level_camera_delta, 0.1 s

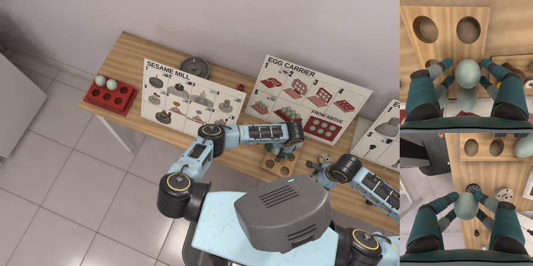R 452 1094 189, 0 100 0, 45 0 89, 24, tips 19 -20 131, 19 20 131, -19 23 131, -19 -23 131. L 337 1195 339, 0 100 0, -89 -1 45, 49, tips 19 33 131, 19 -32 131, -19 -32 131, -19 32 131. Base. Camera 1235, 0 95 33, 100 0 0

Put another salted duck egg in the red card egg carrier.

R500500500500500500485t500506498i500492497m500489497r500509498 L498499501500500500493t500495500i500506500m500505500r500495500 B500500500
